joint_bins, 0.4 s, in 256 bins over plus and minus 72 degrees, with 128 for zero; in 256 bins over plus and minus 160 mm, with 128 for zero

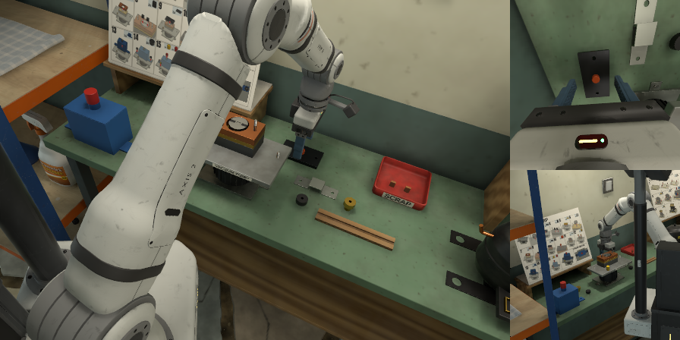R joints -52 40 89 0 51 -98, 423 473 39, 0 0 -100, -49 -87 0, 72. Torso joints 455. Base. Camera 206 -188 648, 11 68 -72, 99 -8 8

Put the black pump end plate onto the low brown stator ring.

128 128 128 128 128 128 168 128 128 128 128
